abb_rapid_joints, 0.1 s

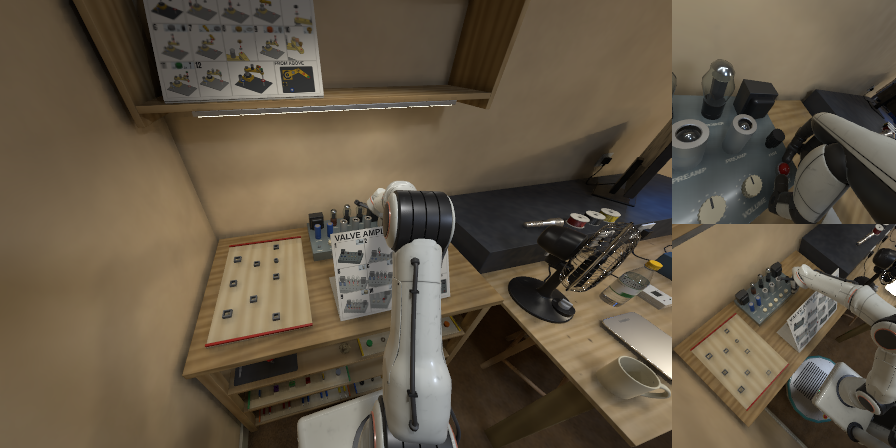R joints 20 34 89 -52 38 59, 717 -302 873, 1 0 -100, 55 -83 1, 11, tips 24 43 154, 25 85 157, 9 64 89, -15 61 80, -32 60 72. Torso joints 465. Base. Camera 26 132 1545, 77 -21 -61, -27 -96 0
MoveAbsJ [19.6,34.4,88.6,-52.0,38.0,58.5], vmax, fine, tool0;
g_MoveTo 10.7;
Set_thumb [24.5,42.7,154.3];
Set_index [25.4,85.0,156.9];
Set_middle [9.2,64.3,89.2];
Set_ring [-14.6,60.8,80.1];
Set_little [-31.6,59.7,72.5];
Set_torso [464.6];
Set_base [0.0,0.0,0.0];

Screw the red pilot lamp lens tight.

g_MoveTo 17.0;
Set_thumb [23.5,37.7,154.3];
Set_index [27.4,90.0,156.9];
Set_middle [9.2,63.3,93.2];
Set_ring [-13.7,59.8,84.1];
Set_little [-30.6,58.7,75.5];
Set_base [0.0,-0.1,0.0];
